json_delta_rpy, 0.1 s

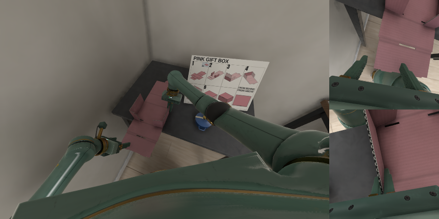R 490 -116 877, -29 18 -94, 51 86 1, 2. L 330 177 891, 35 -34 -87, -50 -85 13, 79. Base. Camera 106 -13 1461, 56 -11 -82, -19 -98 0

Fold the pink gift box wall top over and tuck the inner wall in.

{"right": {"grip": 0.01}, "left": {"position": {"x": -5.5, "y": 4.7, "z": -3.7}, "rotation": {"roll": -0.3, "pitch": -1.7, "yaw": 0.0}, "grip": 0.75}}
